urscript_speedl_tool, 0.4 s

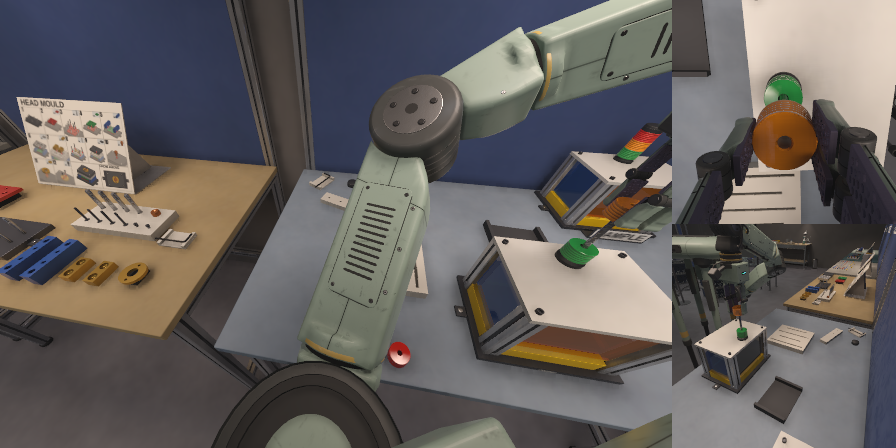R 423 206 245, 0 100 0, -21 0 -98, 38. Base. Camera 501, 0 70 71, 100 0 0

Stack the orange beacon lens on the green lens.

speedl(in_tool([0.001, -0.004, 0.033, 0.00, -0.01, 0.00]), a=5)
rq_move(200)
set_base([0.000, 0.000, 0.000])
